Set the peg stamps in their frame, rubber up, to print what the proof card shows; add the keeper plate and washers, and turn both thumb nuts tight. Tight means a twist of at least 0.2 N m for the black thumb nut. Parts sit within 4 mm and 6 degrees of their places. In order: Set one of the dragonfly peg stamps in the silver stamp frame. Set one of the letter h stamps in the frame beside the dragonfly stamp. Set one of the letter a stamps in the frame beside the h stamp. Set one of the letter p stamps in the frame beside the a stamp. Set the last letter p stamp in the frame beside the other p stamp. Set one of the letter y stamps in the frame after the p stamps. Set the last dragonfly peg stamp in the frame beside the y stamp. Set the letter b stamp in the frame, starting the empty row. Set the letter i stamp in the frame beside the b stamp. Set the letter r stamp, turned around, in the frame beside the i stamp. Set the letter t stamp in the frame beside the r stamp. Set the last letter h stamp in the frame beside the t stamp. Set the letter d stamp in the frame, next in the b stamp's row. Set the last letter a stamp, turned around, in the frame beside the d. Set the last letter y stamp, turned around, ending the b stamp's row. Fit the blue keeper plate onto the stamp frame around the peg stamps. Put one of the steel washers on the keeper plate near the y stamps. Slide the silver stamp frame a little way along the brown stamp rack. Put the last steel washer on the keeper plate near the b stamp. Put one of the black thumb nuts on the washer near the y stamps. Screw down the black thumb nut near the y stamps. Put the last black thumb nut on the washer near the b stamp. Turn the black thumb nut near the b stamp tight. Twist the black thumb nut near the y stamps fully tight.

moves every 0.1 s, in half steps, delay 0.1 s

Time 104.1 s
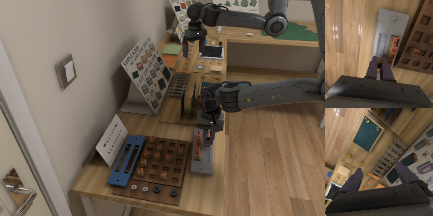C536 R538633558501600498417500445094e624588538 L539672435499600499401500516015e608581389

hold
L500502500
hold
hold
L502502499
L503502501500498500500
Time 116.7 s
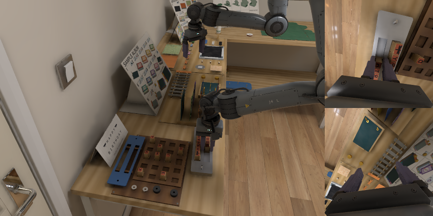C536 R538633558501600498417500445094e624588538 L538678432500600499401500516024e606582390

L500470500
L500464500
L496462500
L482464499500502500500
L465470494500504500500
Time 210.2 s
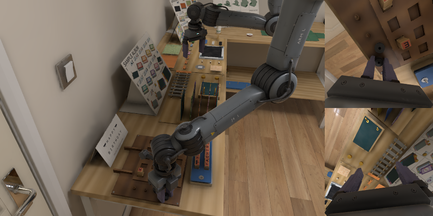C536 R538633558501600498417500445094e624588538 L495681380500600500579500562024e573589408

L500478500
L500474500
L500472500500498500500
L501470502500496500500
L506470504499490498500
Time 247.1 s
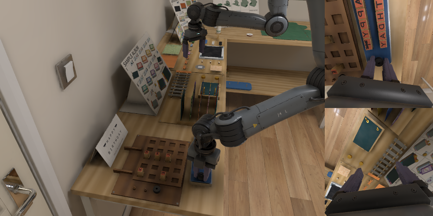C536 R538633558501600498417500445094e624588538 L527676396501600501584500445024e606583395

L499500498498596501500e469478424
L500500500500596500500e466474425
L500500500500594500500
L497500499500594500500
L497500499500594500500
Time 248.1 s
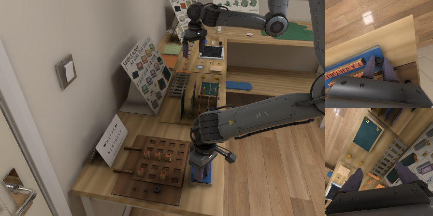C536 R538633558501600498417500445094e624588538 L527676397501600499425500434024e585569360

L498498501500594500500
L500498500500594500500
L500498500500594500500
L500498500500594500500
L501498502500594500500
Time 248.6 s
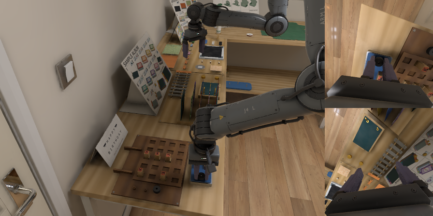C536 R538633558501600498417500445094e624588538 L528676397500600499402500519024e573562354

L499498503500596500500
L498498501500596500500
L500498500500592500500
L500498500500574500500
L500498500500552500515
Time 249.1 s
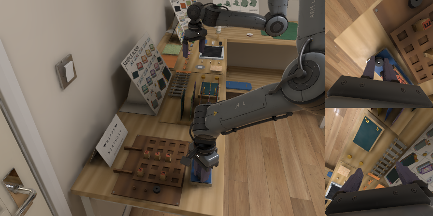C536 R538633558501600498417500445094e624588538 L528676397499600499447500585024e565557351

L500498500500528500512
hold
hold
hold
hold
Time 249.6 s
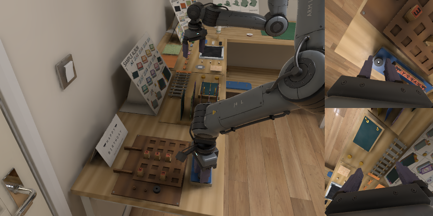C536 R538633558501600498417500445094e624588538 L528676397499600500469500595036e563556351

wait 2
L500502500500496500500
L500502500500478500500
L500502500500456500500
L502500499502430499500
L500500500502408499500
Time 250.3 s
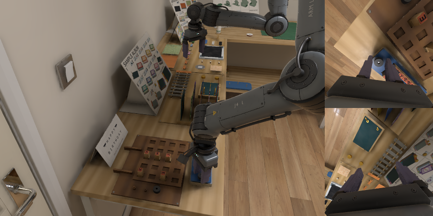C536 R538633558501600498417500445094e624588538 L528676396499600500458500591036e564556351

L500500500500400500500e534520510
L500500500498398501500e539522512
L500500500500398500500
L498500501500398500500
L500500500500400500500
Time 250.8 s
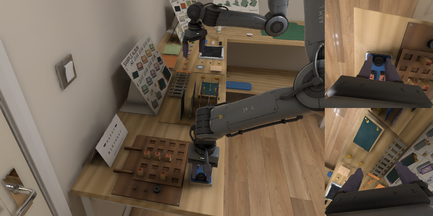C536 R538633558501600498417500445094e624588538 L527676397499600500401500514036e573561353

L501500502500400500500
L500500500500398500500
L500500500500398500500
L502500499500398500500
L501502502500398500500
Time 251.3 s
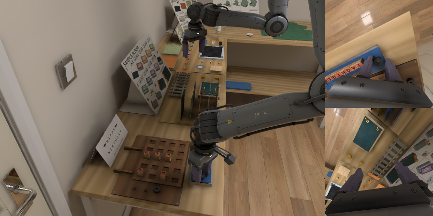C536 R538633558501600498417500445094e624588538 L527676397500600500433500425036e585568360

L501502502500400500500
L500500500500400500500
L500500500499398498500
L498500501499398498500
L498500501498400501500
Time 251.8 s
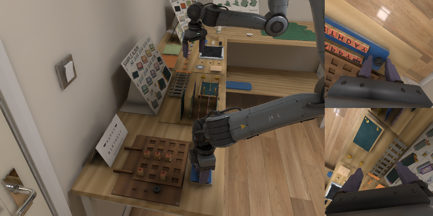C536 R538633558501600498417500445094e624588538 L527676397501600500525500403036e597577375

L500500500498400501500
L502500499500400500500
L500500500500400500500
L498500501498400501500
L498500501498400501500
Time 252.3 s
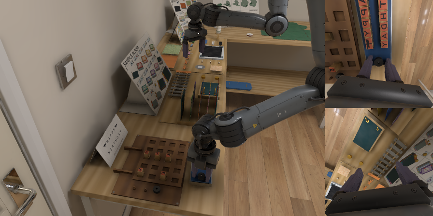C536 R538633558501600498417500445094e624588538 L527676396501600501595500467036e606584397

L497498499498400501500
L497498499498400501500e505504556
L498498501498400501500e500504549
L499498498498402501500e497502546
L498500501498420501500e493500537
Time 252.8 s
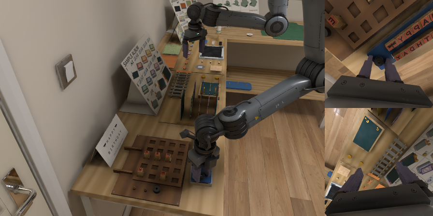C536 R538633558501600498417500445094e624588538 L527676396500600501580499560036e608585416

L497500499500446500500e494500524
L499500498500472500500e497500510
Le501500502
hold
hold
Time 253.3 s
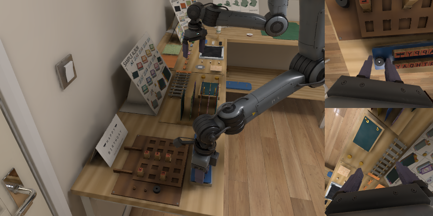C536 R538633558501600498417500445094e624588538 L528676396500600501545499589036e607585422

L500500500500500500464
hold
hold
hold
hold
hold
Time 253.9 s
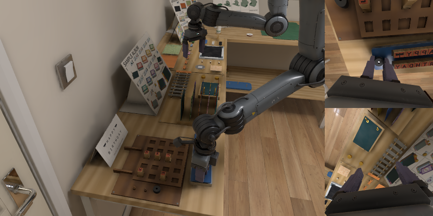C536 R538633558501600498417500445094e624588538 L528676396500600501545499589025e607585422

L499500498498504501500
L500500500498520501500
L498500501500542500500
L498500501500568500500
L498500501500586500500
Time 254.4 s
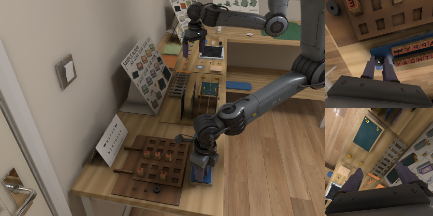C536 R538633558501600498417500445094e624588538 L528676396500600501559500581025e607585420

L498500501500594500500e503498443
L498500501500596500500
L499500498500596500500
L499500498500594500500
L499500498500594500500e490490426
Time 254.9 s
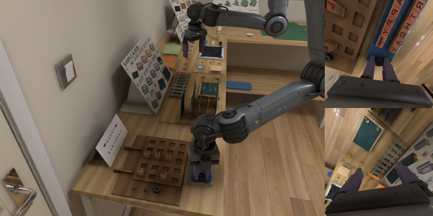C536 R538633558501600498417500445094e624588538 L527676396501600501600499497025e608585406

L499500498500596500500
L499500498498596501500
L499500498499594503500
L499500498500594500500
L499500498500596500500
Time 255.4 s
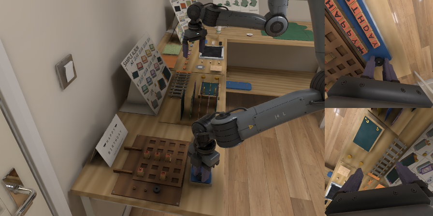C536 R538633558501600498417500445094e624588538 L526676397501600500559500419025e603581386

L499500498500596500500
L499500498500594500500
L499500498500594500500
L499500498500596500500
L501500497500596500500
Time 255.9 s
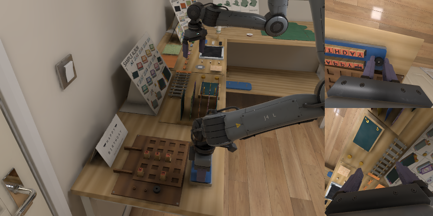C536 R538633558501600498417500445094e624588538 L527676397501600500480500402025e592574368

L501500497500596500500
L501500497500594500500
L501500497500594500500
L499500498500596500500
L499500498500596500500
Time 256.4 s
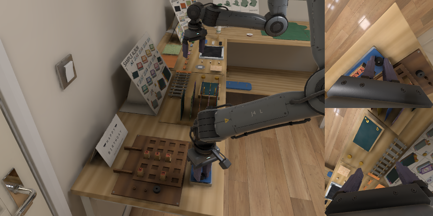C536 R538633558501600498417500445094e624588538 L527676397500600500407500464025e580566357

L501500497498594501500
L501500497498596501500
L499500498500596500500
L499500498500594500500
L499500498500594500500
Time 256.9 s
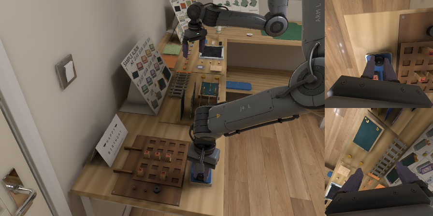C536 R538633558501600498417500445094e624588538 L528676397500600500415500552025e569560352

L499500498500592500500
L499500498500576500500
L499500498500554500515
L499500498501530502511
hold
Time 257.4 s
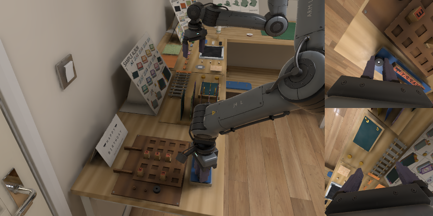C536 R538633558501600498417500445094e624588538 L528676396500600500468500595025e563556351

hold
hold
hold
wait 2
L501502502500496500500
L500502500500478500500
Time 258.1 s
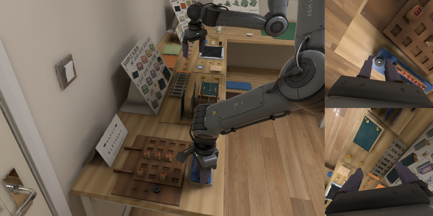C536 R538633558501600498417500445094e624588538 L528676396499600500469499595036e563555350

L500500500500456500500
L500500500500428500500
L501500502500408500500
L503500501499400498500
L499500498499398498500
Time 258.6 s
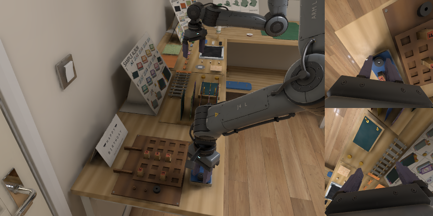C536 R538633558501600498417500445094e624588538 L528677397499600500432499573036e567558351

L498500501500398500500
L500500500500398500500e543524517
L502500499500398500500
L500502500498400501500
L498500501498400501500
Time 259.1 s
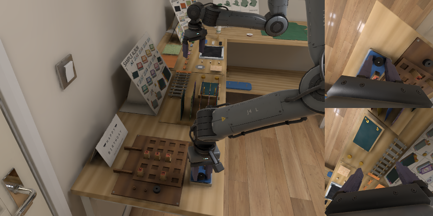C536 R538633558501600498417500445094e624588538 L527676397500600500401500484036e577564355

L501500502500398500500
L502500499500398500500
L500502500500400500500
L500500500500400500500
L500500500500398500500
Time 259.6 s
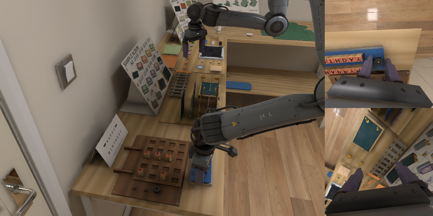C536 R538633558501600498417500445094e624588538 L527677397501600500467500406036e589572365

L500500500500398500500
L501500502500400500500
L498500501498400501500
L500500500498400501500
L500500500500398500500
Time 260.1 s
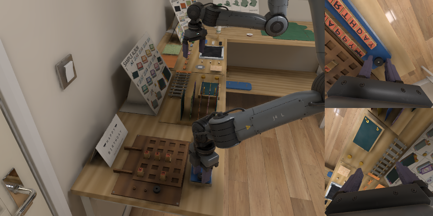C536 R538633558501600498417500445094e624588538 L526677396501600500560500420036e602580383

L500500500500398500500
L498500501498400501500
L498500501498400501500e513508564
L498500501498400501500e507506560
L497498499498400501500e504506559
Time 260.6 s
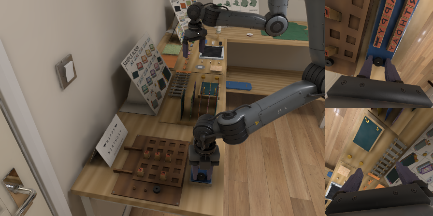C536 R538633558501600498417500445094e624588538 L527677396501600501600499506036e608585405

L497498499500400500500e500504554
L499500498500404500500
L498500501498422501500
L498500501498444501500
L499500498498470501500
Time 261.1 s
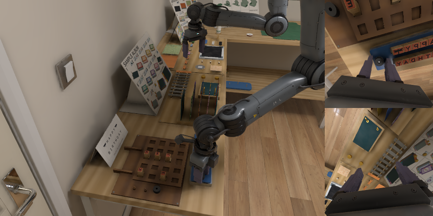C536 R538633558501600498417500445094e624588538 L527677396500600501557499583036e607585420

hold
hold
hold
L500500500500502500495
hold
hold
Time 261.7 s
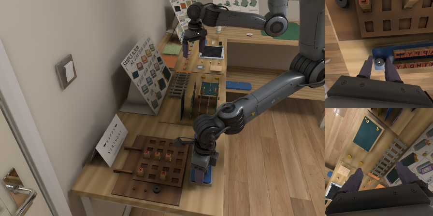C536 R538633558501600498417500445094e624588538 L527677396499600500545500589036e607585422

hold
hold
L500500500500500500495
hold
L500500500500500500495
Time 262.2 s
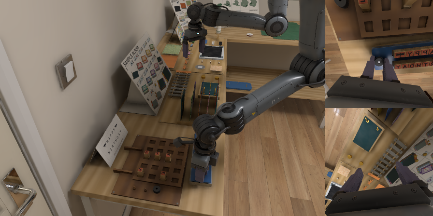C536 R538633558501600498417500445094e624588538 L528677396499600501546500589026e607585422

hold
hold
L499500498500510500500
L498500501500530500495
L498500501500554500500
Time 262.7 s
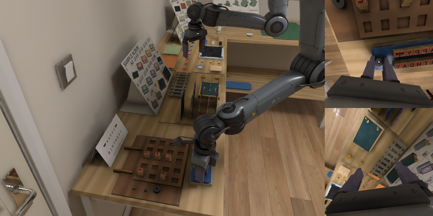C536 R538633558501600498417500445094e624588538 L528677396500600501551500586025e607585421

L498500501500578500500
L500500500500592500500e506498444
L500500500500594500500e503496436
L499500498500594500500e498494436
L500500500500596500500
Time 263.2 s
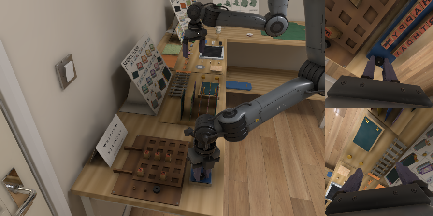C536 R538633558501600498417500445094e624588538 L527677396500600501597500525025e608585410

L500500500498596501500
L500500500498596501500
L500500500500594500500
L500500500500594500500e474482420
L500500500500596500500
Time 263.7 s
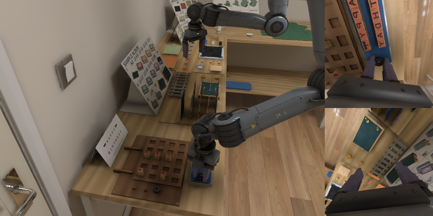C536 R538633558501600498417500445094e624588538 L526677396501600501584500445025e605582392

L500500500500596500500
L500500500500594500500
L502500499500594500500
L502500499500594500500
L502500499500594500500
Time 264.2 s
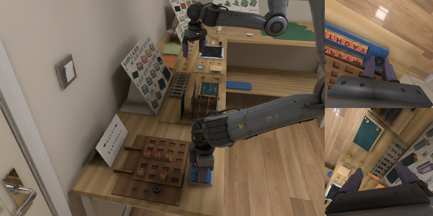C536 R538633558501600498417500445094e624588538 L526677397501600500498500400025e595576371

L501500497500594500500
L501500497500596500500
L501500497498594501500
L501500497498594501500
L501500497498594501500
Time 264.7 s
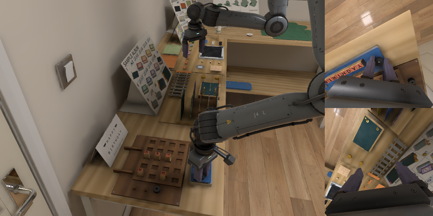C536 R538633558501600498417500445094e624588538 L527677398500600500420500440025e583568359

L501500497498594501500
L501500497498596501500
L500500496500596500500
L499498498500594500500
L499498498498594501500
